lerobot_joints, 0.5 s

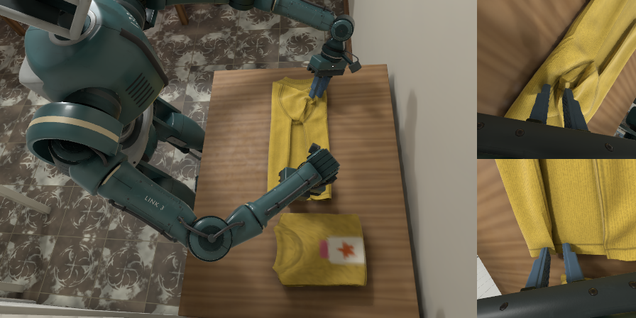R joints 62 29 -77 73 83 -98 -47, 446 -175 26, -40 1 -92, 92 -1 -40, 20. L joints 66 24 -78 45 104 -86 -42, 531 159 34, -31 -43 -85, -77 -41 49, 20. Torso joints 404. Base. Camera 476 -500 921, -18 43 -89, 98 8 -16
{"right_j1.pos": 61.8, "right_j2.pos": 29.1, "right_j3.pos": -77.5, "right_j4.pos": 72.7, "right_j5.pos": 83.2, "right_j6.pos": -98.3, "right_j7.pos": -46.8, "right_grip.pos": 19, "left_j1.pos": 66.4, "left_j2.pos": 23.6, "left_j3.pos": -77.9, "left_j4.pos": 45.2, "left_j5.pos": 103.8, "left_j6.pos": -86.3, "left_j7.pos": -41.8, "left_grip.pos": 18, "t1.pos": 404.2, "forward.pos": 0.0, "left.pos": 0.0, "turn_left.pos": 0.0}

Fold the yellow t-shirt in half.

{"right_j1.pos": 61.3, "right_j2.pos": 34.2, "right_j3.pos": -77.3, "right_j4.pos": 84.6, "right_j5.pos": 72.5, "right_j6.pos": -88.6, "right_j7.pos": -39.3, "right_grip.pos": 21, "left_j1.pos": 68.7, "left_j2.pos": 28.6, "left_j3.pos": -82.1, "left_j4.pos": 60.5, "left_j5.pos": 91.3, "left_j6.pos": -76.0, "left_j7.pos": -30.1, "left_grip.pos": 21, "t1.pos": 404.1, "forward.pos": -0.1, "left.pos": 0.0, "turn_left.pos": 0.0}
